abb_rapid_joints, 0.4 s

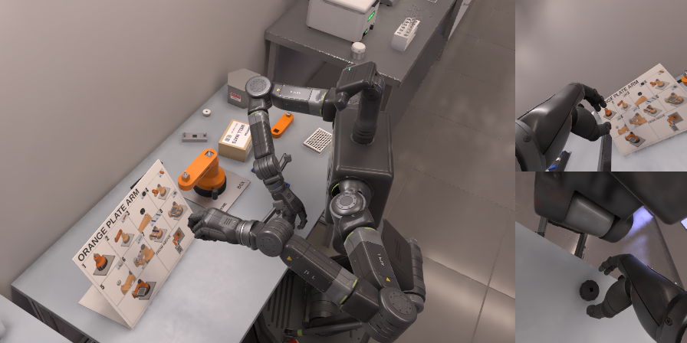R joints 86 16 -105 121 107 -55 -59, 176 30 54, 0 0 -100, -89 46 0, 75, tips 15 2 124, 24 92 125, 6 92 125, -10 41 66, -22 39 59. L joints 70 109 -45 128 95 -36 17, 399 370 372, 51 -14 -85, -82 22 -53, 30, tips 15 -24 124, 24 -69 126, 6 -69 125, -10 -40 66, -22 -40 59. Torso joints 278. Base. Camera 222 1128 1423, 5 -69 -73, -99 -14 7
T_ROB_R: MoveAbsJ [85.9,16.3,-105.2,120.6,106.6,-55.4,-58.7], vmax, fine, tool0;
T_ROB_R: g_MoveTo 74.9;
T_ROB_R: Set_thumb [14.6,1.7,124.2];
T_ROB_R: Set_index [23.5,91.5,125.4];
T_ROB_R: Set_middle [6.1,91.7,125.2];
T_ROB_R: Set_ring [-9.7,40.7,65.7];
T_ROB_R: Set_little [-21.7,39.2,59.4];
T_ROB_L: MoveAbsJ [70.5,108.8,-45.0,128.4,94.7,-35.9,16.5], vmax, fine, tool0;
T_ROB_L: g_MoveTo 29.8;
T_ROB_L: Set_thumb [15.4,-24.4,124.1];
T_ROB_L: Set_index [23.7,-69.3,125.5];
T_ROB_L: Set_middle [6.2,-69.2,125.1];
T_ROB_L: Set_ring [-9.5,-40.4,66.0];
T_ROB_L: Set_little [-21.8,-39.5,59.4];
Set_torso [278.3];
Set_base [0.0,0.0,0.0];

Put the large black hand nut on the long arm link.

T_ROB_R: MoveAbsJ [81.8,15.9,-108.1,117.3,103.4,-54.4,-61.4], vmax, fine, tool0;
T_ROB_R: g_MoveTo 58.3;
T_ROB_R: Set_thumb [14.7,10.9,124.2];
T_ROB_R: Set_index [23.5,82.9,125.4];
T_ROB_R: Set_middle [6.1,83.2,125.2];
T_ROB_R: Set_ring [-9.7,40.7,65.1];
T_ROB_R: Set_little [-21.5,39.3,59.5];
T_ROB_L: Set_thumb [15.4,-24.2,124.8];
T_ROB_L: Set_index [24.3,-69.3,125.6];
T_ROB_L: Set_middle [6.1,-69.1,125.0];
T_ROB_L: Set_ring [-9.5,-40.4,66.1];
T_ROB_L: Set_little [-21.6,-39.5,59.5];
Set_base [0.1,0.0,0.0];
